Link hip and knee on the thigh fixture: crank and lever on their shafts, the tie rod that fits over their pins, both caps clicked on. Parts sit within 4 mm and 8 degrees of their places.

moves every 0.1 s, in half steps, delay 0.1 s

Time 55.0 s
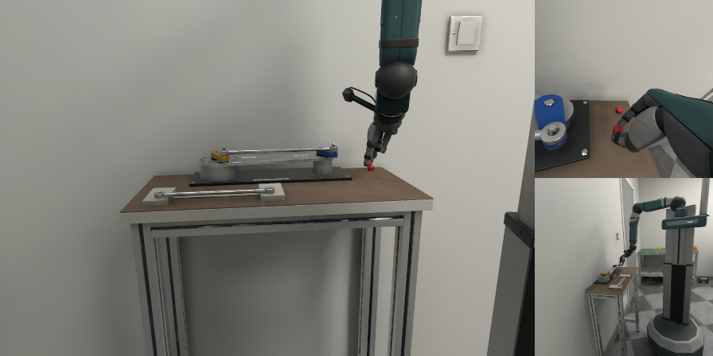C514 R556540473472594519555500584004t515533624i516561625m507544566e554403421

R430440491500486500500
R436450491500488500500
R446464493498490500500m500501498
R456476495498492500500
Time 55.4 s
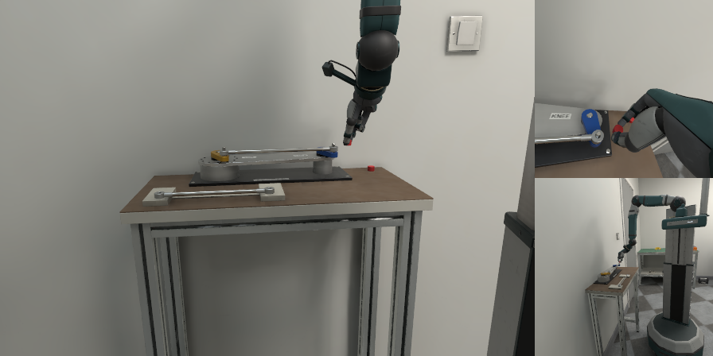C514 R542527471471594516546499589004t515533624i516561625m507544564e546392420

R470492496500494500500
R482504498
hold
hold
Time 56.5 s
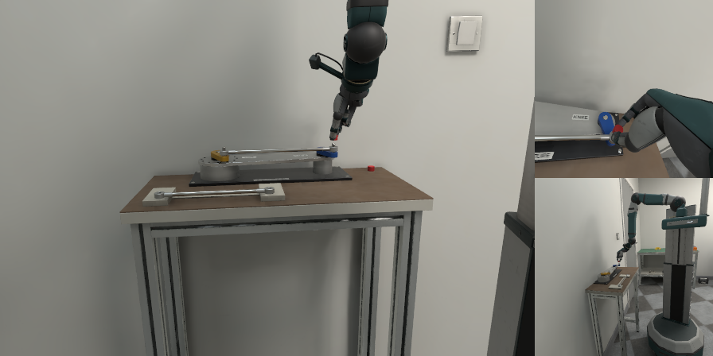C514 R537526470470594515543500590005t515533624i516561625m507545562e543391420

R498510498
R500512500
R500510500
R500506500
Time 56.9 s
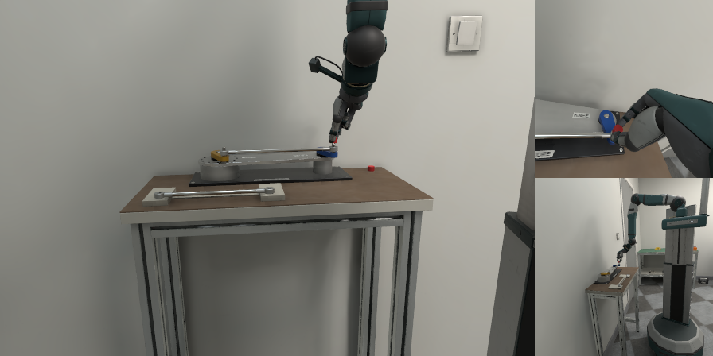C514 R537528470470594515543500590005t516533624i516561625m507545562e543393421

R500504500
hold
R500502500
hold
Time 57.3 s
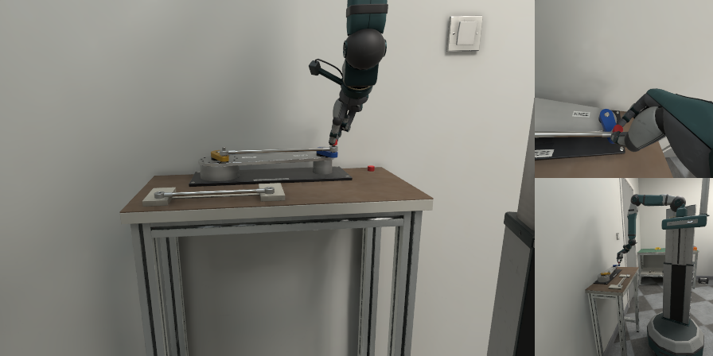C514 R537529470470594515543500590005t516533624i516561625m507545562e543394421

hold
hold
Rt501506498i501494498
Rt500501500i500499500
Rt500498500i500502500
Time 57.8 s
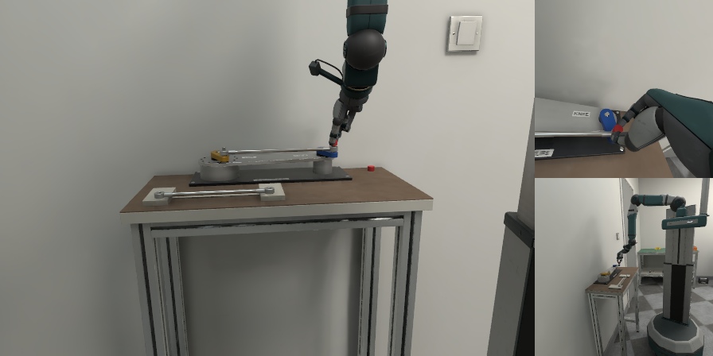C514 R537529470470594515543500590005t516532624i516561625m507545562e543394421

Rt500496500i500504500
hold
hold
Ri499502500m500499505
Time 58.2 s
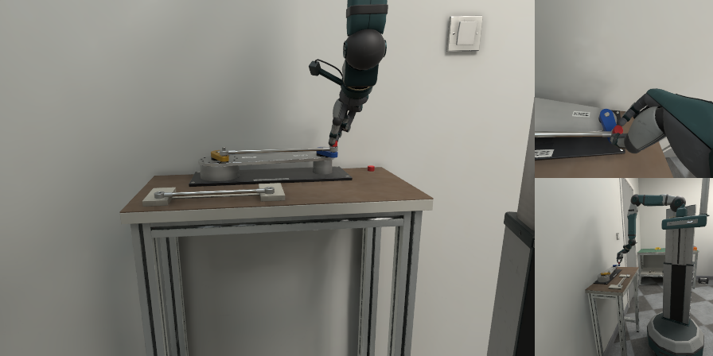C514 R537529470470594515543500590011t516529624i516564625m507545562e543394421

Rm500499506
R500498500m499501507
R500492500m499500506
R500486502t499505500i500495500m500499506
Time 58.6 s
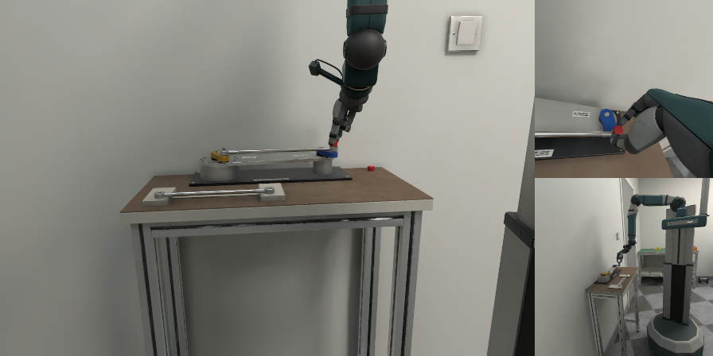C514 R537529470470594515543500590012t516528624i515566625m506544569e543393421

R500484500m500499504
R498486500i500494500
R498492500t500504500i500494500
Rt500504500i500494500
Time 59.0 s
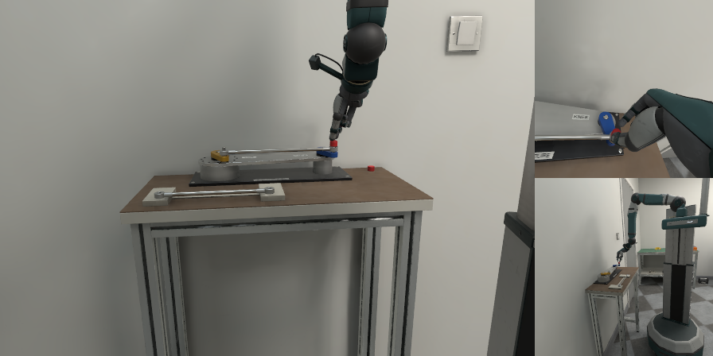C514 R537526470470594515543500590004t515533624i515561626m506543574e543391420

Ri501494500
Rt500504500i501494500
R500502500t500504500i501494499
R500504500t500504500
